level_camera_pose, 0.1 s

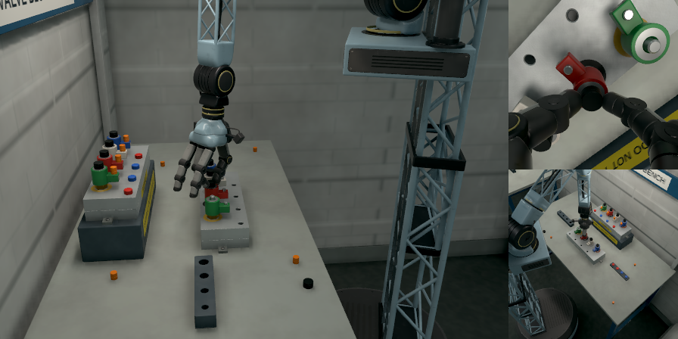R -116 547 1214, -5 100 -7, -62 -9 -78, 19, tips 0 -23 175, 30 95 177, 0 19 178, -30 95 177. Base. Camera 684, 0 39 92, 100 -1 0
R471637554495600493438491422019t500500500i500500500m500500500r500500500 B500500500

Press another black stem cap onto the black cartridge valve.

R471637554494600493438491422020t500499500i500501500r500500499
